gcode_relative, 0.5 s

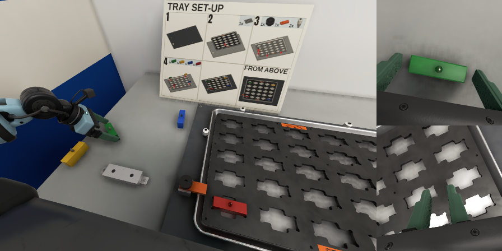R 436 -488 140, 48 -12 -87, -22 -98 1, 24. L 475 396 20, 39 -30 -87, -62 -78 -1, 107. Base. Camera 192 17 431, 66 15 -73, 22 -98 0

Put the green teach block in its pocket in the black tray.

T2 G91 G1 X0.0 Y0.0 Z0.0 A0.0 B0.0 C0.0 S92.2
